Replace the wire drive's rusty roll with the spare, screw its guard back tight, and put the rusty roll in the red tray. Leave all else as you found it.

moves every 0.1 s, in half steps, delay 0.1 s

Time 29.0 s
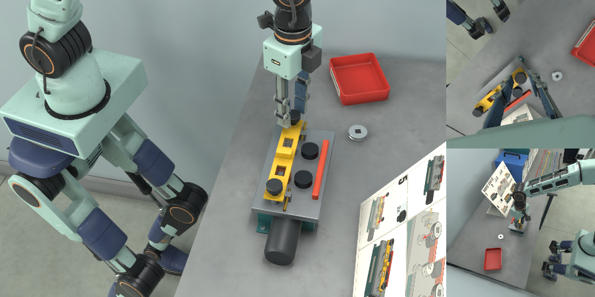C548 R515683435500600500581500559041e437576449

R500500500500604500500
R499500498500608500500
R500500500500606500500
R500502500500608500500
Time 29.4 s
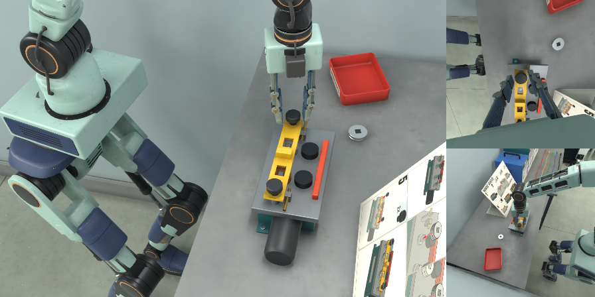C548 R515683435500600501598500483041e438576453

R500500500500608500500
R500500500500606500500
R500500500498608501500
R498502501498606501500
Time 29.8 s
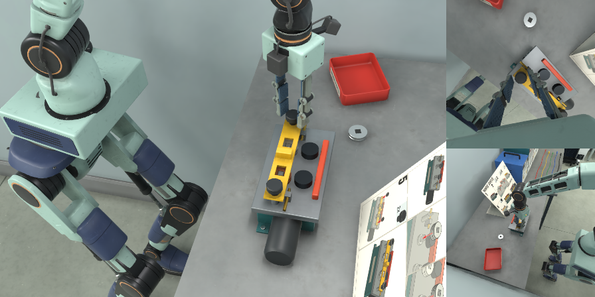C548 R515683435500600501562501422041e439576456

R500500500499604498500
R500500500499598498500
R500500500500562500500
R501500502500522500500
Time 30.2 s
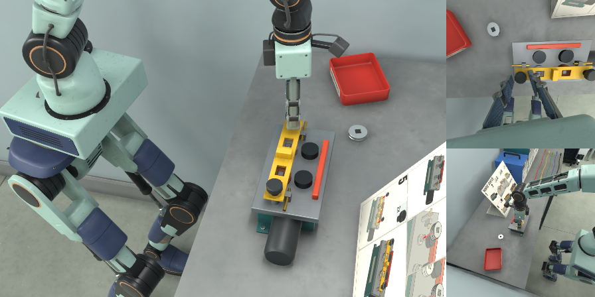C548 R515683435500600500483500401041e440576460

R500500500
R500500500500500500460
hold
hold
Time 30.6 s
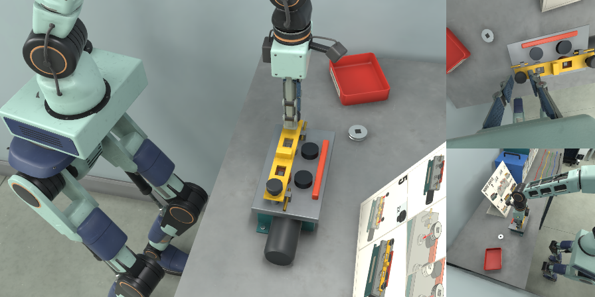C548 R515683435500600500478500402035e440576460

hold
hold
hold
hold
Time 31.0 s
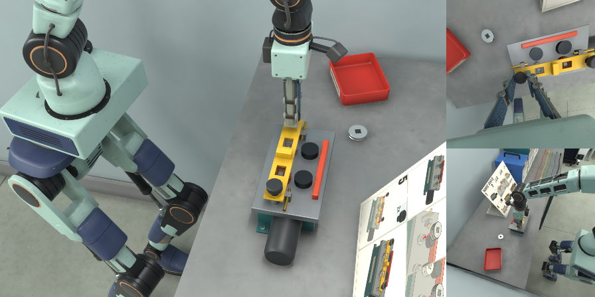C548 R515683435500600500478500402029e440576460

hold
R498500501500454500500
R498500501500408500500
R498500501501396502500
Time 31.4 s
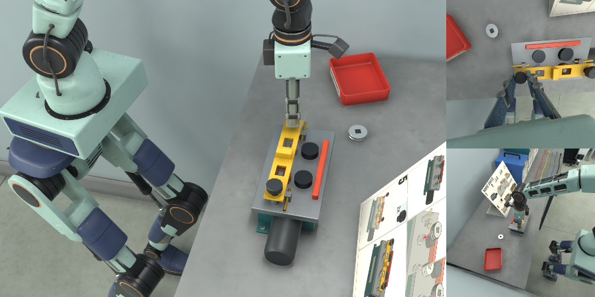C548 R515683435501600500513500401029e439576459

R498500501501394502500
R499500503500394500500
R499498503500394500500
R499498503500394500500
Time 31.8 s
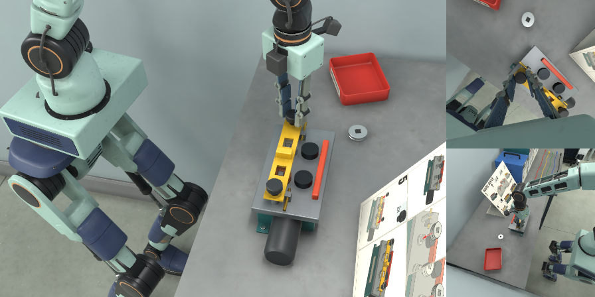C548 R515683434500600500581500442029e439575455

R499498503500394500500
R499498503498394501500
R499498503500392500500
R499498503500394500500
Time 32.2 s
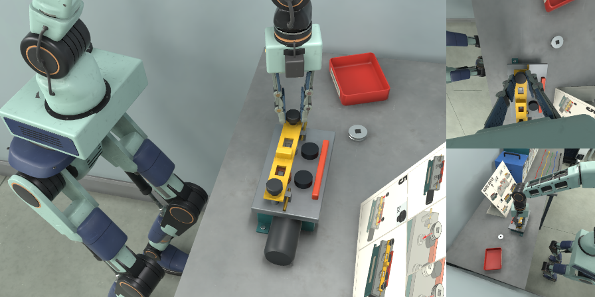C548 R516683434500600500598500519029e438576452

R499498503501392502500
R499498503501390502500
R499498503501392502500
R499496503501394502500
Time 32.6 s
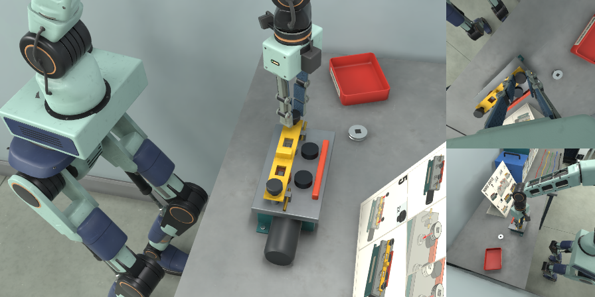C548 R516683434500600500553500585029e437576449

R499496503500394500500
R499496503500392500500
R499496503498392501500
R499496503498392501500
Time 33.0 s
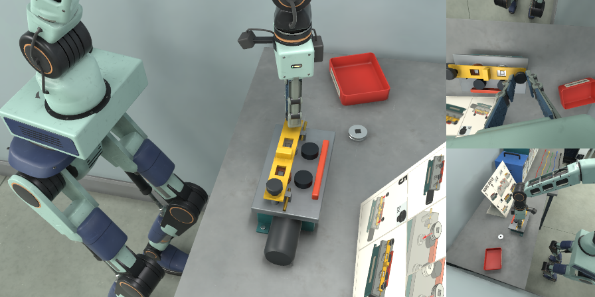C548 R516683434500600500474500597029e436576445

R499496503498394501500e495504474
R499496503498392501500
R498494501500392500500
R499494503500392500500
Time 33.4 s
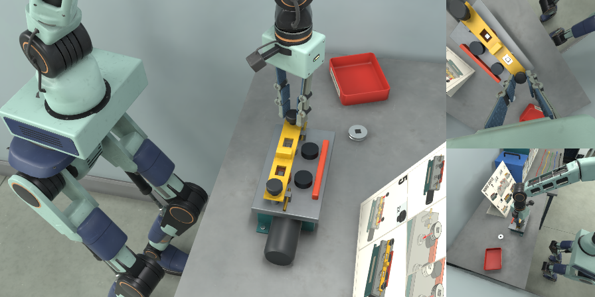C548 R516683434500600500411500546029e435577439

R499494503500394500500
R499494503500392500500
R499494503500392500500
R499494503500394500500
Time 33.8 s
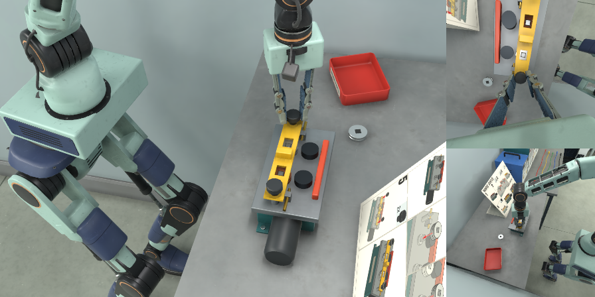C548 R516683434500600500405500467029e434579434

R499494503500392500500
R499494503500394500500
R501498502501394502500
R501500502503392501500
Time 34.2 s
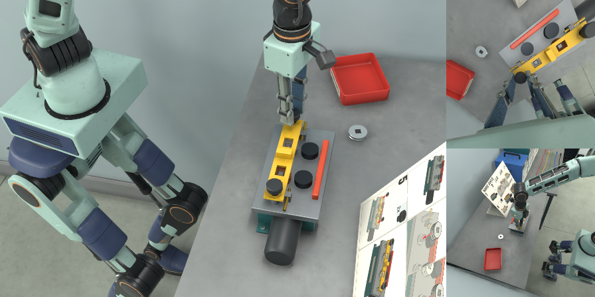C548 R515682435500600499460499408029e433581428

R499500503503402501500e495530443
R501500502502440499500
hold
hold
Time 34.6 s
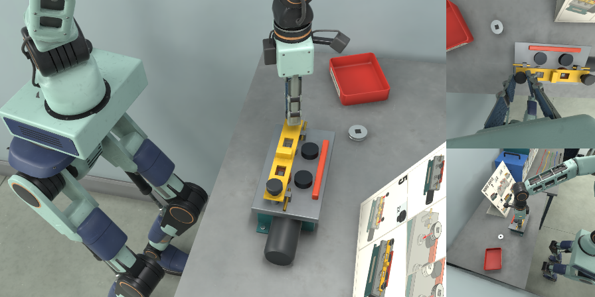C548 R515682434500600500506500400029e433585421

R501500502500500500500
R499498503e499504494
R499486503500502500500e494506487
R496474506502510499500e492502491
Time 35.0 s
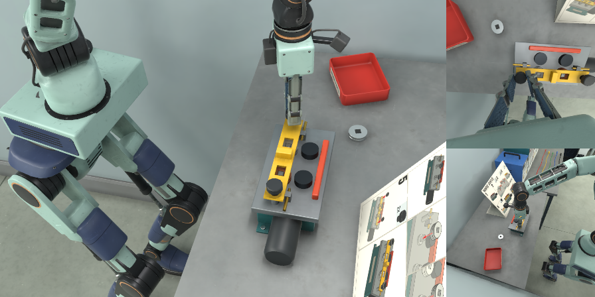C548 R515681435500600499506499400029e432586420

R484476522503540501500e484484514
R470492537501572502500e480466539
R464508546498594501500e480458559
R463522545500604500500e482460569
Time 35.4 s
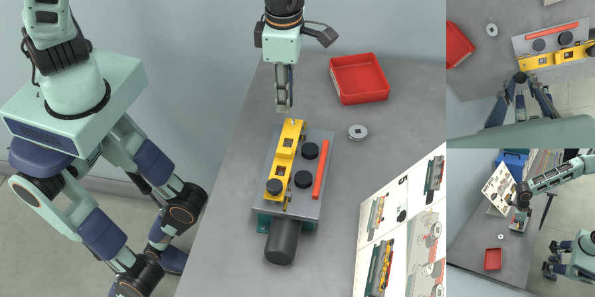C548 R510679442500600500460500409029e428579427

R464530542500608500500
R467534540500610500500
R471540539500610500500
R475544533500608500500
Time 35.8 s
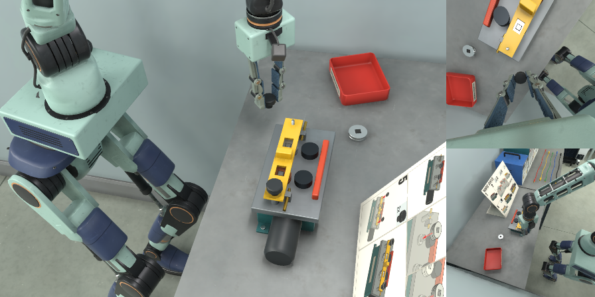C548 R503687451500600500405500469029e427574440

R477548527502608499500
R480554524502608499500
R488558516500596500500
R493558510500578500500
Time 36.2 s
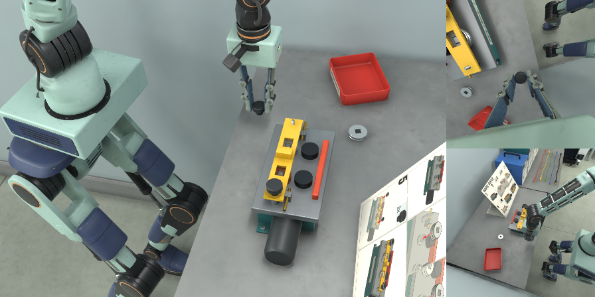C548 R499698456500600500411500546029e431574445

R495552504500546500500
R498540501500516500500
R498530501
R500518500
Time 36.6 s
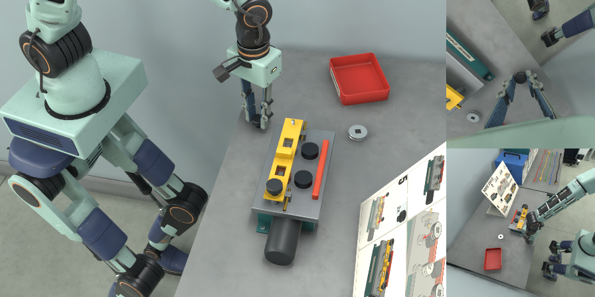C548 R498708457500600500422500563029e436577444

R498508501
R500504500
hold
hold
R500504500500500500516
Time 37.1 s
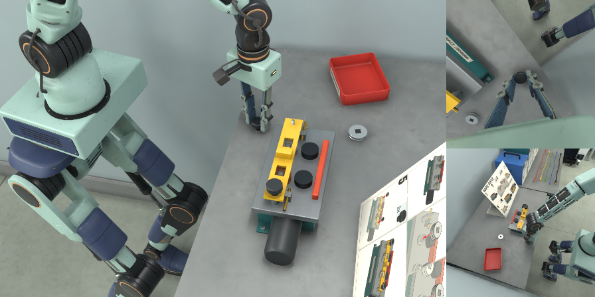C548 R498709457500600500422500563029e437577444

hold
hold
hold
hold
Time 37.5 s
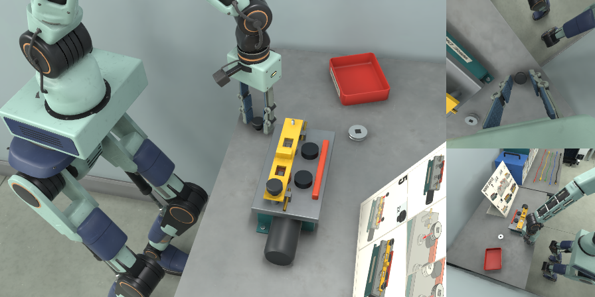C548 R498709457500600500422500563045e437577444

hold
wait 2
R501482502
R500464500500504500505
R501450497500526500500
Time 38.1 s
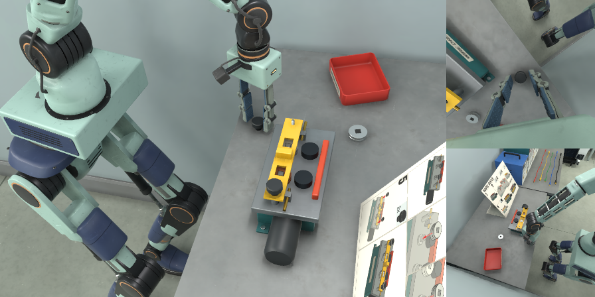C548 R498705457500600500423500564045e434575445

R501446493500550500500
R501444488500574500500
R501446482500594500500
R502452471500602500500
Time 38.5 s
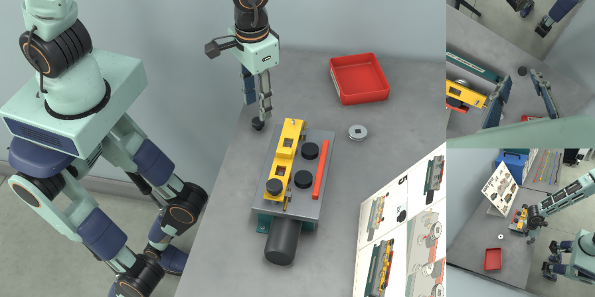C548 R498693454500600500468500595050e427571451

R504458463500602500500
R505464456500604500500
R505470452500604500500
R505480446501604502500
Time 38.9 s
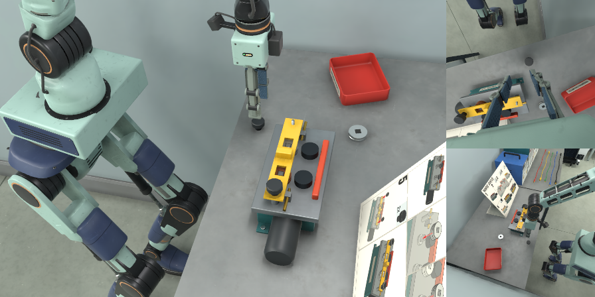C548 R499685445500600500545500589050e424570454

R506484443500604500500
R505488446500602500500
R505488446500602500500
R506488443500602500500
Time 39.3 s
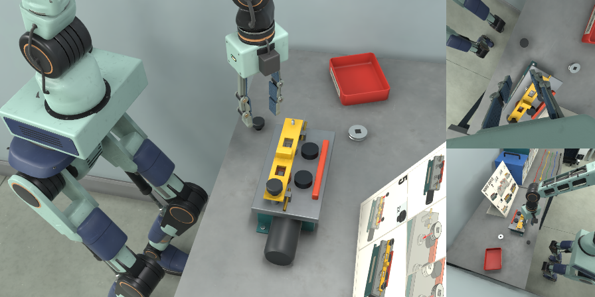C548 R500681432500600500595500531050e425571452

R506488443500604500500e507504486
R506488443497604499500e509504485
R505488441497604499500
R505488446500602500500
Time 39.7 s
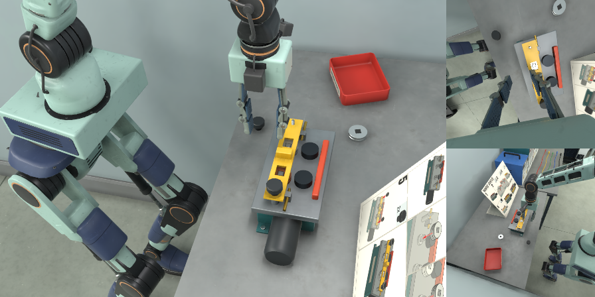C548 R502679420500600500588500453050e428572449

R504488444500604500500
R505488441500606500500
R506488443498604501500
R506488445497602499500
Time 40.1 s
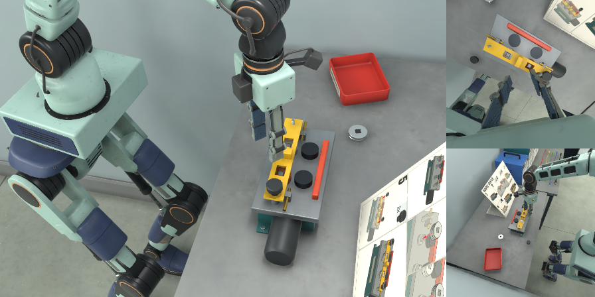C548 R503676407500600501528501404050e432574447

R506490443499602498500
R506492443500590500500
R504496444500574500500
R505506461498542501500
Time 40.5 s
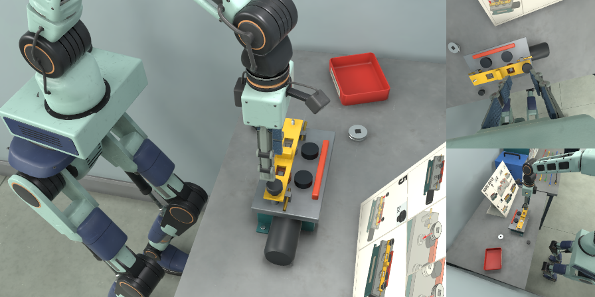C548 R504674395500600501461501408050e437577444

R500516480498514501500
R501514493
hold
hold
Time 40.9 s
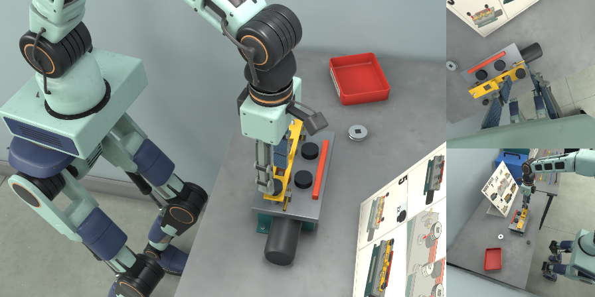C548 R504676392500600500455500411050e439578443

hold
hold
R500512500500498500500
R500522500
R500526500500498500500
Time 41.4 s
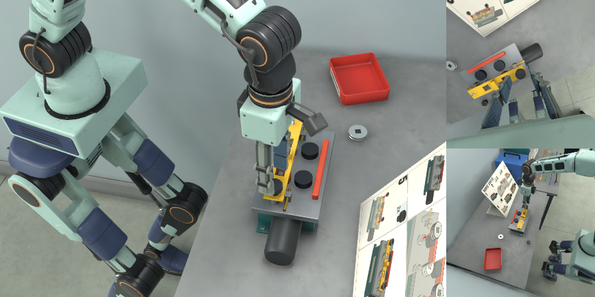C548 R504679392500600500456500410050e439578443

R498526501
R500522500500498500500
R500516500
hold
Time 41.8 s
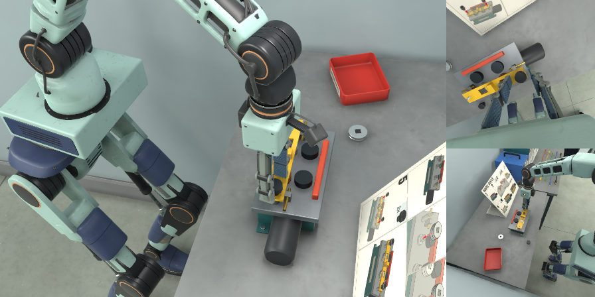C548 R504684392500600500457500410050e441579442

hold
hold
R500500500500500500460
R500500500500500500460
R500500500500500500460
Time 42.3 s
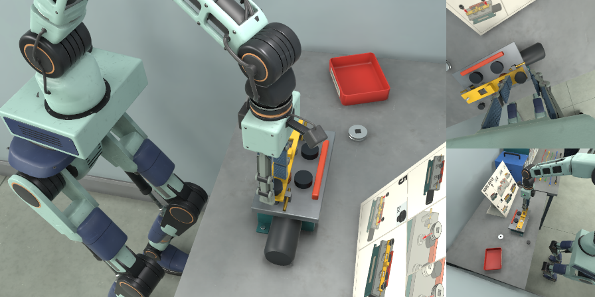C548 R504684392500600500457500410048e441579442

R500500500500500500460
R500500500500500500468
hold
hold
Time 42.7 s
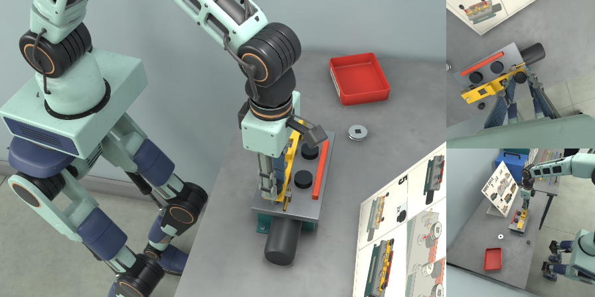C548 R504684392500600500457500410029e441579442

hold
hold
hold
R500500500500454500500
R500500500500410500500e485498480
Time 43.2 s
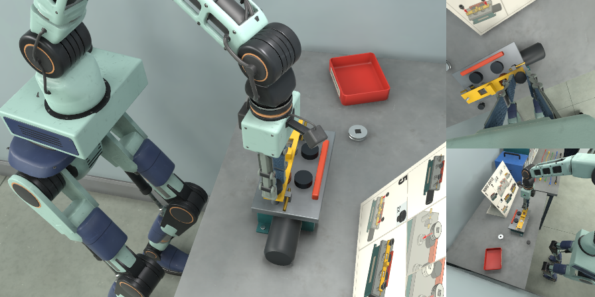C548 R504684392500600500471500404028e440579441

R500500500500396500500
R500500500500394500500
R501500502500392500500
R501498502500392500500
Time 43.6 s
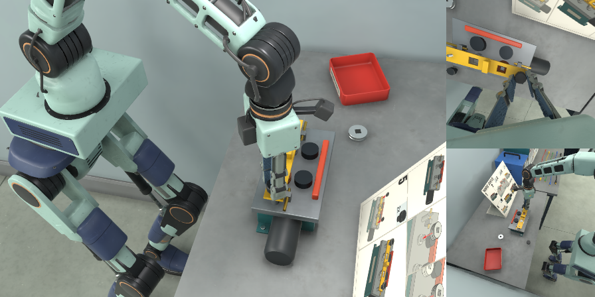C548 R504684392500600500549500413028e437579437

R501498502500392500500
R501498502500394500500
R501498502500392500500
R501498502500394500500
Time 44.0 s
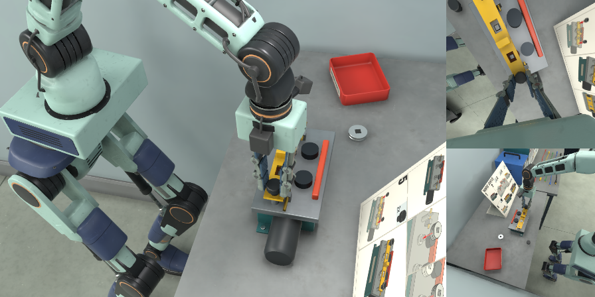C548 R504684392500600500597500476028e435579434

R501498502500392500500e486504478
R499498503501392502500
R499498503501392502500
R499498503501392502500
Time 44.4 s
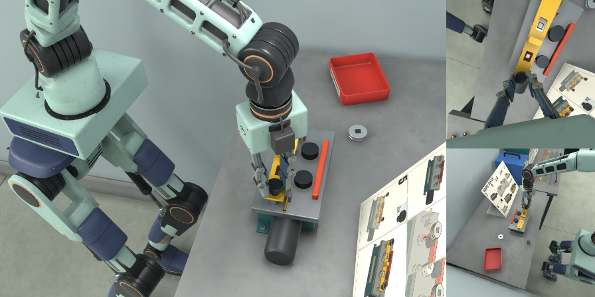C548 R504684392500600500584500555028e432580430

R499498503501392502500
R499496503499392503500
R499496503498392501500
R499496503498394501500e485508476
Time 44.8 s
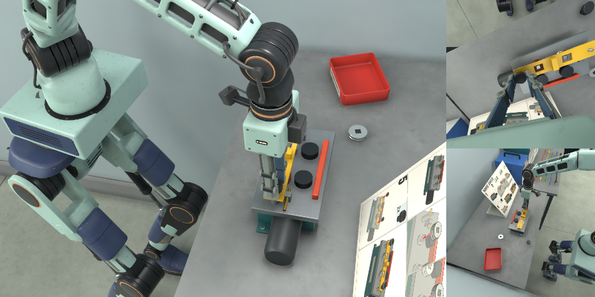C548 R504683392500600500516500599028e429581426

R499496503498394501500
R498496501500392500500
R498496501500392500500
R498496501500392500500
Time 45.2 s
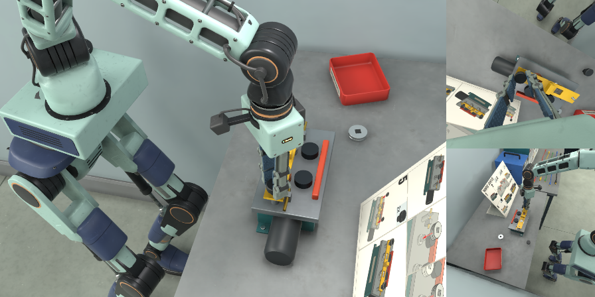C548 R504683392500600500439500579028e426583420

R498496501500394500500
R500496500500394500500
R500496500500394500500e485514470
R500496500500394500500
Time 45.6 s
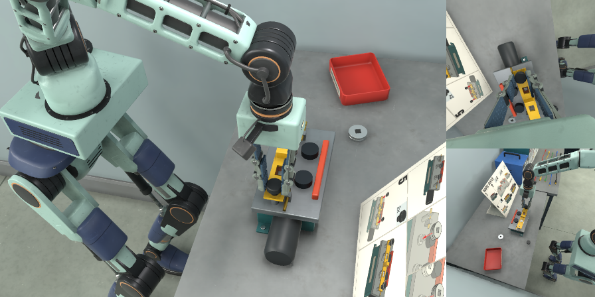C548 R504683392500600500400500510028e424586414

R501494502500392500500
R501494502500394500500
R501494502500394500500
R501494502500394500500e487524466
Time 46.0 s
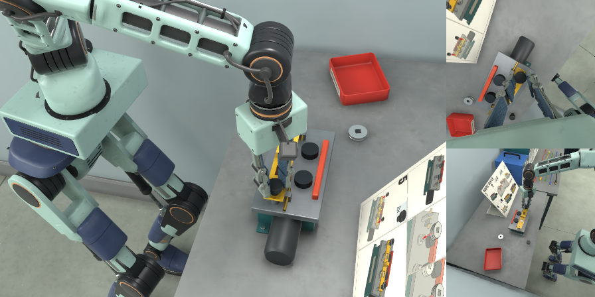C548 R504683392500600500425500434028e421589408

R501494502500392500500
R501494502500400500500e488532464
R501494502500440500500
R502494504500480500500
